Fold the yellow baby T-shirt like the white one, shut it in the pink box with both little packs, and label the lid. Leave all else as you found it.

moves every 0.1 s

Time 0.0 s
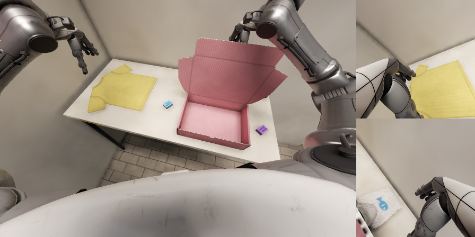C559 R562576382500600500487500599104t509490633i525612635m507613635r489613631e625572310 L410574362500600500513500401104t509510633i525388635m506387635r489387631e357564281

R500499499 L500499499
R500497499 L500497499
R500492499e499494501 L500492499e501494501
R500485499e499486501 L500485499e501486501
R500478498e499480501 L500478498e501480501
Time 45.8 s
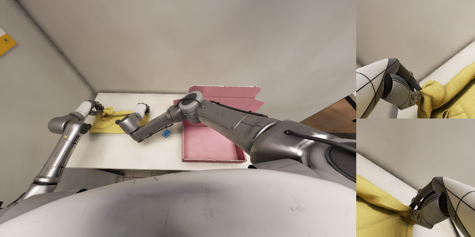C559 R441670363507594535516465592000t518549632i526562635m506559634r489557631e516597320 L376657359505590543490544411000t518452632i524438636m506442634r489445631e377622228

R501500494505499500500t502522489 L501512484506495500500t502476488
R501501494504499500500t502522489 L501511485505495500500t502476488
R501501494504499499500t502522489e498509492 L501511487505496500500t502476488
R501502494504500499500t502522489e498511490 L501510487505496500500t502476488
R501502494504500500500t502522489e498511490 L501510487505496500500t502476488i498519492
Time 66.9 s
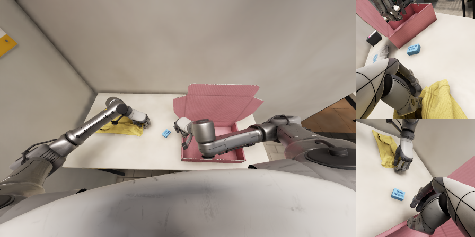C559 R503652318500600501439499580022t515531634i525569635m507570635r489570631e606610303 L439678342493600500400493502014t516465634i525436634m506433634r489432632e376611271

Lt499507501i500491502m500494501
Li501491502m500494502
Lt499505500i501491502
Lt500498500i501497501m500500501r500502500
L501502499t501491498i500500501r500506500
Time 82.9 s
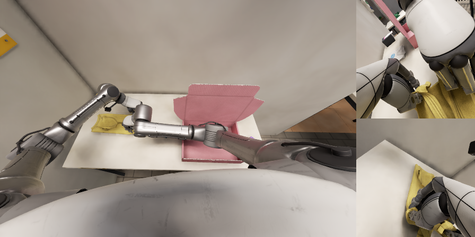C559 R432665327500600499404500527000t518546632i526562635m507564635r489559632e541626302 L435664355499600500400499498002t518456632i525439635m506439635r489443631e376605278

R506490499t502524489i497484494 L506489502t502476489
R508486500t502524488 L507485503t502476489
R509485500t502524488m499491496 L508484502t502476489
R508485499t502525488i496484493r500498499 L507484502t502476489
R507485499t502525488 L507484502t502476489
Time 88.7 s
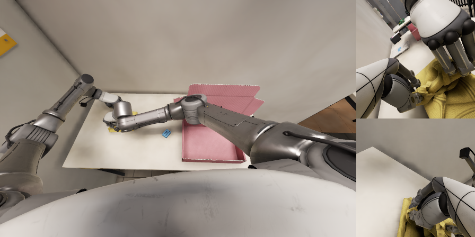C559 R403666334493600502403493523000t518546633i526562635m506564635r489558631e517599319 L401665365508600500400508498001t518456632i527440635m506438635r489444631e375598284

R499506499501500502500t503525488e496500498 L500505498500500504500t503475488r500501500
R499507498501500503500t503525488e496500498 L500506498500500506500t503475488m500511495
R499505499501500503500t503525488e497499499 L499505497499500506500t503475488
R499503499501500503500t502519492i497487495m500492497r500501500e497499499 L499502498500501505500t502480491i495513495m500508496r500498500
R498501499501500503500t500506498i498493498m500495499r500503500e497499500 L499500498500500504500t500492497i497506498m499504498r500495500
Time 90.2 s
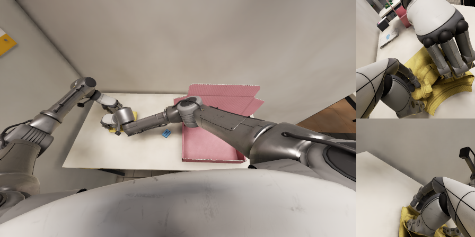C559 R394669334478597505405477522029t515528634i525573635m507573635r489574631e513600316 L389669363487599499401487498030t515472634i525426635m506426635r489426631e372596282

R489499499501500504500 L478500496500500504500
R490498498501500504500 L480500496500500504500
R493498499501500504500 L484500496500500505500
R495499498501500504500 L490499496500500504500
R499498498501500503500 L496497495
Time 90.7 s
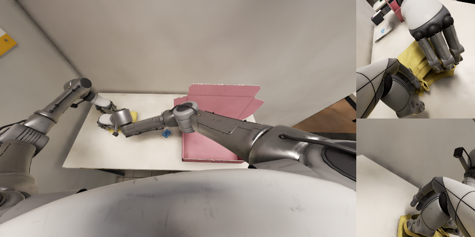C559 R389669334471596507407471522029t515528634i525573635m507573635r489574631e510602311 L379670362481598499402481498029t515472634i525427635m506426635r489426631e371594281

R500495497 L499494495500500500500
R502491496e500494505 L500490494500500498500
R502488495e501491509 L501485494
R502485494e502490510 L501481493500500498500
R501483493e502491509 L502478492500500497500
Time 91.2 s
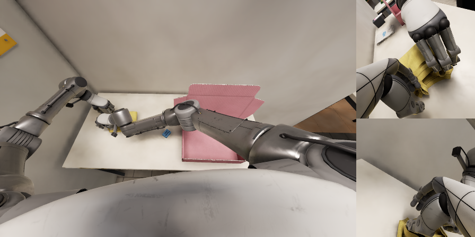C559 R389666333470595507407469521029t515528634i525573635m507573635r489574631e512601314 L379666359482598499402482498029t515472634i525427635m506426635r489426631e367592278

R502481492e502488511 L501476492500500497500
R503480492e501484513 L502476492500500498500
R502485494e500486509 L501482494500500499500
Re498492504
hold
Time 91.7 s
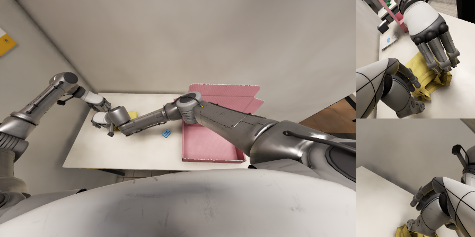C559 R389658330470595507407469521029t515528634i525573635m507573635r489574631e513596319 L379656356486599500401486498029t515472634i525427635m506426635r489426631e363588274

hold
hold
hold
R502498498 L502498499
L502498498
hold
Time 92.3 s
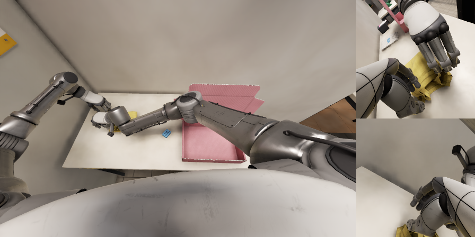C559 R389658330470595507407469521029t515528634i525573635m507573635r489574631e513596319 L379656356486599500401486498029t515472634i525427635m506426635r489426631e363588274

hold
hold
L502498499
Re500512491
Re502523484
Re501526479 L501499499
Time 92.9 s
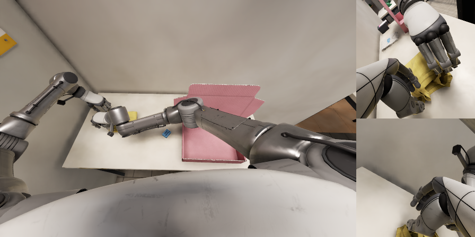C559 R389658330470595507407469521029t515528634i525573635m507573635r489574631e514600316 L380655356486599500401486498029t515472634i525427635m506426635r489426631e363588274

Re499525477
R501499499e497524475
Re495523474
hold
hold
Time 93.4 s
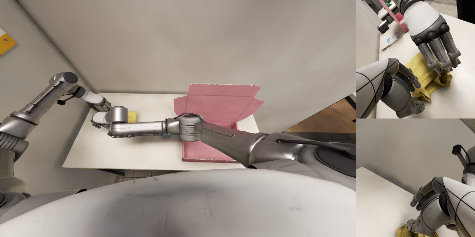C559 R389658330470595507407469521029t515528634i525573635m507573635r489574631e514612306 L379656356486599500401486498029t515472634i525427635m506426635r489426631e363588274

hold
hold
R514496493500500499500t500498500i500502500m500502500r500501500e511499508
R526494488500499497500t499495500i500505500m500505500r500505500e524496520
R532494486499499497500t499492500i500508500m500508500r500508500e529490528 L502498499500500500500
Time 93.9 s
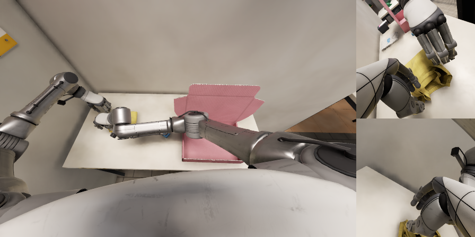C559 R394657328472596507407471521033t515526634i525575635m507575635r489576631e520612309 L380656356486599500401486498029t515472634i525427635m506426635r489426631e363589274

R532496487499499497500e526485529
R532498489499498496500
R532498490498498496500
R532499492498498496500
R532499495499498496500
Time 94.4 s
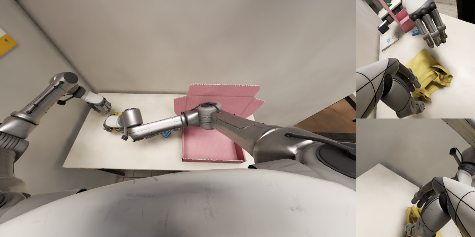C559 R412656322478597505405477519045t514520634i525581635m507582635r489582631e534609318 L379656356486599499401486498029t515472634i525427635m506426635r489426631e363589274

R532500497
R533502499
R533504499499499499500
R533505498499498499500
R533507498500498500500
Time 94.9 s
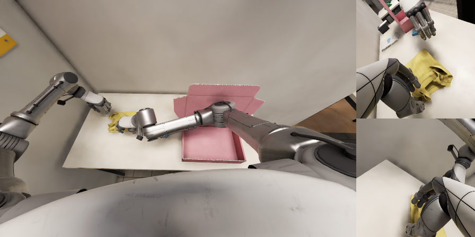C559 R428658322479598504404479517045t514520634i525581635m507582635r489582631e549610321 L379656356486599499401486498029t515472634i525427635m506426635r489426631e363589274

R532508499
R532509499500499500500
R531510499
R520507499
R508502499
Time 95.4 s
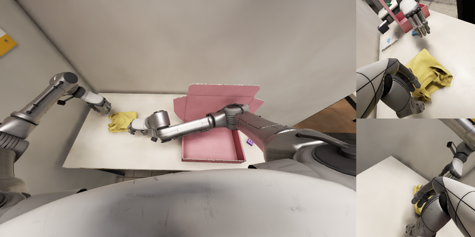C559 R441662322479598504404478516045t514520634i525581635m507582635r489582631e564612319 L379656356486599499401486498029t515472634i525427635m506426635r489426631e362589274

hold
R500499499
hold
R501499499500499500500
L509499496500500501500
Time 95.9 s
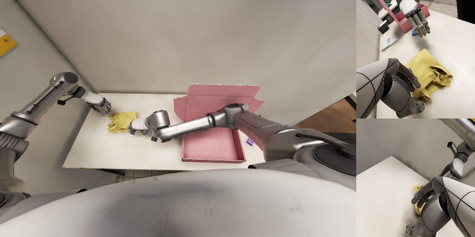C559 R441662322479598504403479515045t514520634i525581635m507582635r489582631e564612319 L379656356486599499401486498029t515472634i525427635m506426635r489426631e363589274

L523499491500500503500
L532500487500500505500
L534500486500500506500
L531501487500500506500
L528501488500500506500
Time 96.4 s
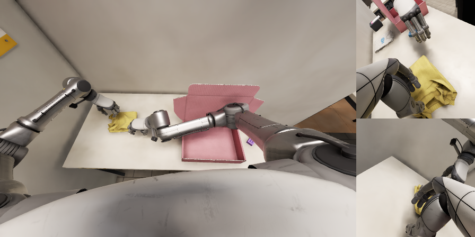C559 R441662322479598504403479515045t514520634i525581635m507582635r489582631e564612320 L394656351476597499403476498029t515472634i525427635m506426635r489426631e362591270

L524502489500500506500
L519503490500500505500
L515505492500500504500
L512510492500500503500
L510516493500500502500
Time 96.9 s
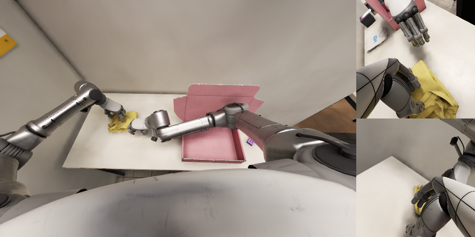C559 R441662322479598504403479515045t514520634i525581635m507582635r489582631e564612320 L402660346468595499405468498029t515472634i525427635m506426635r489426631e363594269

L508521493500501502500
L507522494
L505518495501500502500
L502511497
L498504498
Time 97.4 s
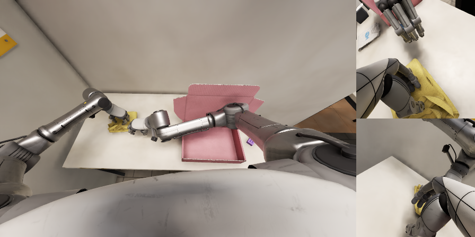C559 R441662322479598504403479515045t514520634i525581635m507582635r489582631e564612320 L403669344466594500406466498029t515472634i525427635m506426635r489426631e365599268

L493499499500500500500
L489498500
L486499500
L483499500
L482499500
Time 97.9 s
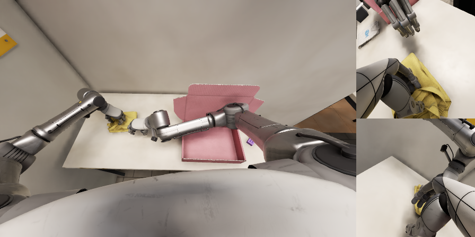C559 R441662322479598504403479515045t514520634i525581635m507582635r489582631e564612320 L396669345466594500406466498029t515472634i525427635m506426635r489426631e364597267

L483498500
L484499500
L483499501
L483498501
L482498500
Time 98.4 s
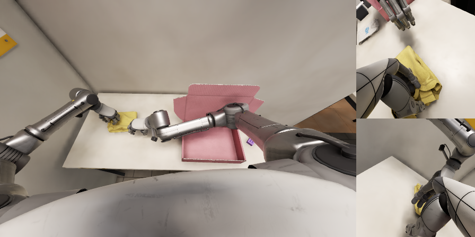C559 R441662322479598504403479515045t514520634i525581635m507582635r489582631e564612320 L387669345466594500406466498029t515472634i525427635m506426635r489426631e362595266

L481498500
L481499500
L483498500
L484498500
L486498501
